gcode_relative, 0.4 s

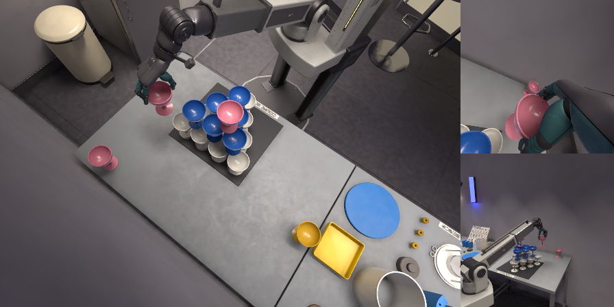R 794 130 313, 1 1 -100, 100 3 1, 82, tips 15 -1 122, 24 98 121, 6 95 123, -8 28 65, -17 31 57. Base. Camera 859 621 981, -22 -27 -94, -85 52 5

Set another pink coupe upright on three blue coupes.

G91 G1 X-85.1 Y22.5 Z32.3 A0.3 B-0.1 C0.0 S67.0
M100 (ring) 0.1 -0.1 -1.9
